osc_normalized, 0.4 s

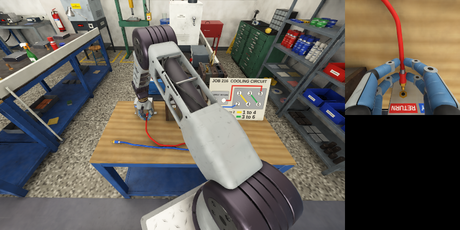R 829 49 894, 1 -1 -100, 42 91 0, 5, tips 18 -12 147, 18 10 147, -18 14 146, -18 -13 146. Base. Head -25 45. Camera 175 156 1547, 64 -30 -71, -42 -91 0

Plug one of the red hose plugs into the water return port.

[0.089, -0.041, 0.008, 0.019, 0.006, -0.014, 1.00, 0.000, 0.000, 0.000, 0.000, 0.000, 0.000, 0.000, 0.000, 0.000, 0.000, 0.000, 0.000, 0.000, 0.000, 0.000, 0.000, 0.000]
